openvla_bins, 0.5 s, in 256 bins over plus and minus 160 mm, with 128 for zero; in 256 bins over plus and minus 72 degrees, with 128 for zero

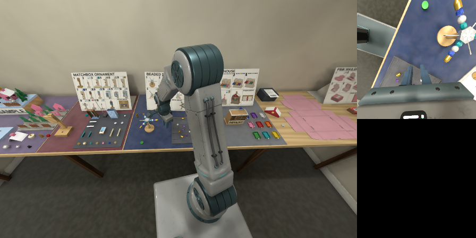R -83 38 772, -1 66 75, -61 -60 52, 20. Base. Camera 712, 0 -66 -75

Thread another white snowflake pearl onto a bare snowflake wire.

222 146 159 127 152 155 45 128 128 128
